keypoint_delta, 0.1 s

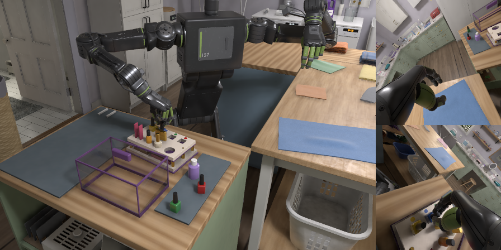R -95 583 1029, 1 100 1, 100 -1 -6, 6, tips 15 34 124, 23 54 125, 6 56 125, -10 43 57, -22 42 51. L 447 374 1124, 0 100 -1, 17 1 99, 32, tips 15 -23 124, 24 -70 125, 7 -70 125, -10 -41 66, -21 -39 60. Base. Camera 698, 0 50 87, 100 -1 0

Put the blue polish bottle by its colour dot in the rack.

R500500500506500499494500500t500505499i499498499m500497499r500500500l501500500 L500500500t500500500i500501500m500501500r500500500l500500500 B500500500
